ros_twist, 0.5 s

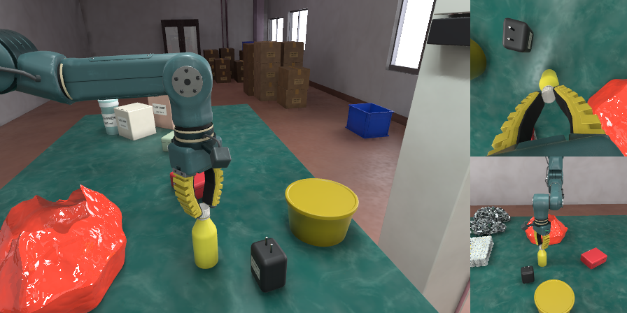R 299 -84 130, 1 -1 -100, -79 -62 -1, 20. Camera 290 -516 426, 15 90 -42, 98 -18 -3

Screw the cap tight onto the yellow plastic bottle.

twist: {linear: {x: -0.002, y: -0.002, z: -0.022}, angular: {x: 0.00, y: -0.01, z: -0.46}}
gripper: {position: 0.000}
